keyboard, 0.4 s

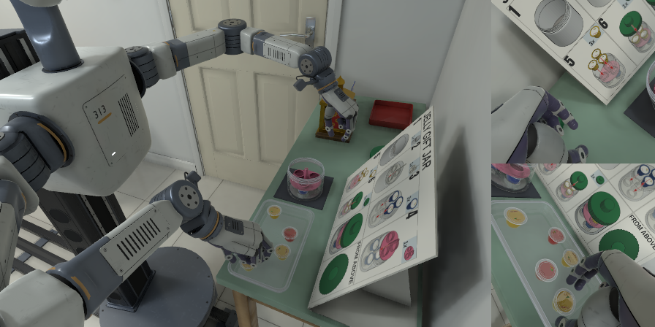R -41 554 382, 2 100 0, 100 -2 8, 43, tips 15 18 124, 23 76 125, 6 76 125, -10 40 66, -22 39 59. L 237 496 746, -1 100 0, -75 -1 66, 13, tips 15 -27 124, 15 -66 126, 6 -43 74, -10 -40 66, -21 -39 60. Base. Camera 602, -5 61 79, 100 8 0

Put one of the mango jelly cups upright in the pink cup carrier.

R> x1 L> d22 f14 w24 e13 x1
